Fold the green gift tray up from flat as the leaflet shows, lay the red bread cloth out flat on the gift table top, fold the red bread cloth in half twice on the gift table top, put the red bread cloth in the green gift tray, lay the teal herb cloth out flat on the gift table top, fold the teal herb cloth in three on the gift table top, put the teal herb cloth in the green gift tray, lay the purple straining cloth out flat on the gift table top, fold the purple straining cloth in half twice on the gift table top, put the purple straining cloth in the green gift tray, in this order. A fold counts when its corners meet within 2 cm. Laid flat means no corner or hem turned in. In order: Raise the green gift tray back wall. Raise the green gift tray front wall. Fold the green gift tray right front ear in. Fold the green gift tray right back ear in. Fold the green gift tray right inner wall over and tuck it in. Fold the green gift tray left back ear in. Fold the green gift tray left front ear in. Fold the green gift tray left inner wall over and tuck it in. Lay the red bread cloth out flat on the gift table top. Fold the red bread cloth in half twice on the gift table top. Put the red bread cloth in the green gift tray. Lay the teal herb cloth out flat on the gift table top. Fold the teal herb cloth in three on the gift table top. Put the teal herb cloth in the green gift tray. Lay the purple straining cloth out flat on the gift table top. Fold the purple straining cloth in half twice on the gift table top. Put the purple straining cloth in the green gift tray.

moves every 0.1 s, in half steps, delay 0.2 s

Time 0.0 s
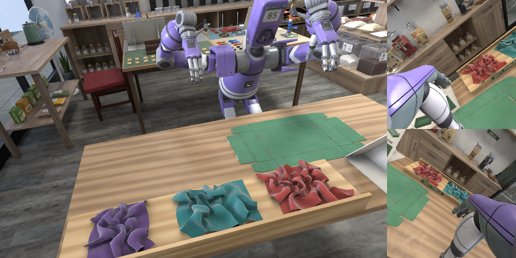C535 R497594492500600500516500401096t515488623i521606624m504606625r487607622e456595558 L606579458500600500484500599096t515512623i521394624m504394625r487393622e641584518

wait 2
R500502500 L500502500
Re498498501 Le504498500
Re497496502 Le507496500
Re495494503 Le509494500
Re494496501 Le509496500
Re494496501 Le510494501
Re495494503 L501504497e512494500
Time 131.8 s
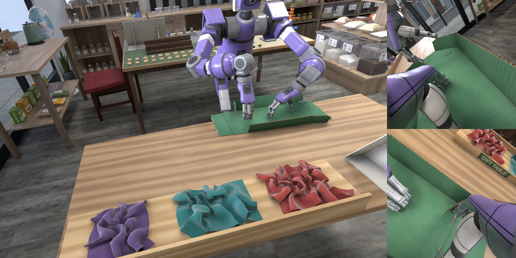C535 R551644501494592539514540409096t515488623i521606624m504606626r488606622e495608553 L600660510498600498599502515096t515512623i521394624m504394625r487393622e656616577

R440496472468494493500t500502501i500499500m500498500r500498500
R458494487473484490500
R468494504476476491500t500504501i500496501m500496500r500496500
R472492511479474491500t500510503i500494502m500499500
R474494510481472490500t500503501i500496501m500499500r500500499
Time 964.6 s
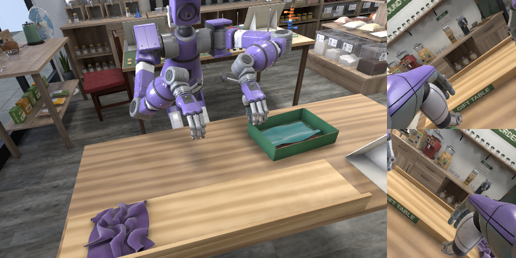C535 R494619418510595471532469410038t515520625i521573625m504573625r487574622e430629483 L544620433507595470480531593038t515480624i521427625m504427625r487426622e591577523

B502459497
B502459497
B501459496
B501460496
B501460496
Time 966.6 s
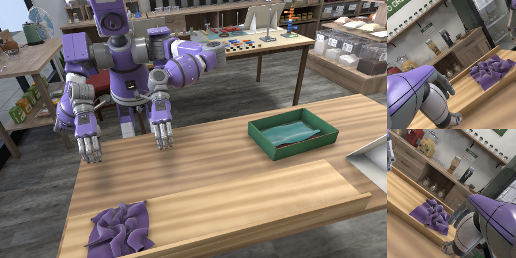C535 R413620395509595470527469409038t515520625i521573625m504573625r487574622e352629464 L464620407505595470485531594038t515480624i521427625m504427625r487426622e515577495

B500482499
B500485499
B501487499
B501489499
B500491499
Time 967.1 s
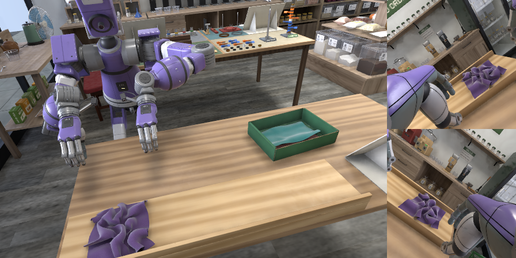C535 R403620393509595470527469409038t515520625i521573625m504573625r487574622e342629461 L454620405505595470485531594038t515480624i521427625m504427625r487426622e505577492

B500493499
B500495499
B500497500
hold
hold
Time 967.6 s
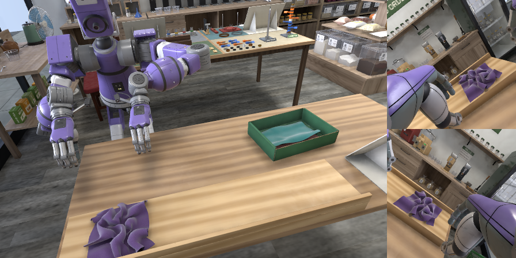C535 R397619392509595470526469409038t515520625i521573625m504573625r487574622e337629460 L448620403505595470486531594038t515480624i521427625m504427625r487426622e500577491

L498514480500498500500
L496528461497496499500m500499500
L495534450497494499500
L496532452r500499500
L497532454496496500500
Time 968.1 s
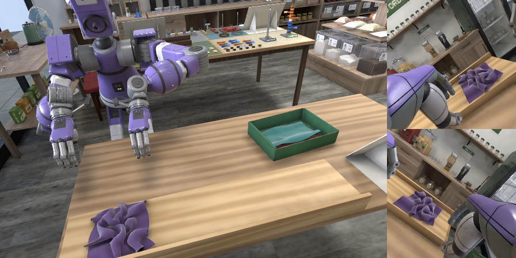C535 R397620392509595470526469409038t515520625i521573625m504573625r487574622e337629460 L448623399506595469484531594038t515480624i521426625m504427625r487426622e498579488

L497534454496494500500t500501500i500499500e468518472
L496532452e466514473
L495532455497496499500e466518473
L498536464496496500500e473524481
L500538475496498500500e481526488
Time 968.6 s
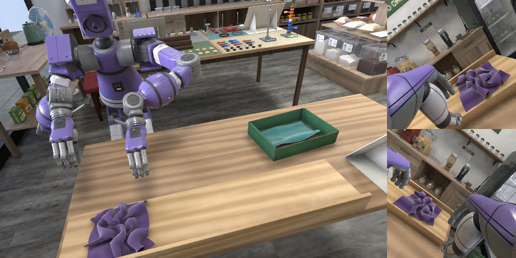C535 R397619392509595470526469409038t515520625i521573625m504573625r487574622e337628461 L447631386507594468480533592040t515481624i521426625m504426625r487425622e489584480

L500540479495500499500e483524491
L499544482
L501540481497500499500
L501540481497500499500
L500532488
